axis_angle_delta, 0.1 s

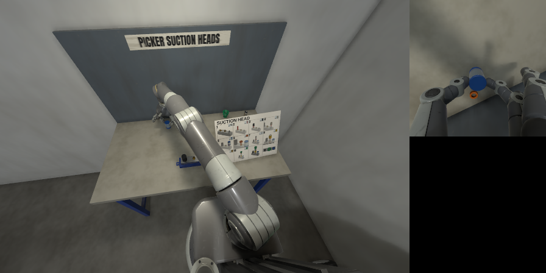R 774 342 75, 6 10 -99, 47 88 11, 32, tips 0 -29 176, 30 100 175, 0 26 178, -30 99 175. Base. Head -7 52. Camera 15 148 819, 62 -8 -78, -12 -99 0

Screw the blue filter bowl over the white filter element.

position: -0.8 -0.5 2.0; rotation: -0.01 0.00 1.00 2.5; gripper: 1.7; thumb: 0.0 1.0 -0.3; index: 0.0 0.0 0.0; middle: 0.0 -1.4 -0.4; ring: 0.0 0.0 0.0
base: 0.0 0.0 0.0
